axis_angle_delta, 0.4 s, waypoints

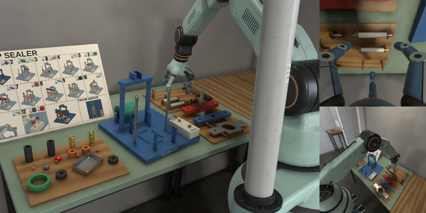R 602 -159 78, 19 -1 -98, 54 84 9, 110, tips 0 -63 147, 54 32 147, -54 31 147. Base. Camera -325 650 571, 71 -57 -43, -60 -80 7

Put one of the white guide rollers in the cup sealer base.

position: 0.2 0.0 -1.3; rotation: -0.16 -0.18 -0.97 0.1; gripper: 8.7; thumb: 0.0 1.1 0.0; index: -1.1 -0.6 0.0; middle: 1.0 -0.6 0.0
base: 0.0 0.0 0.0
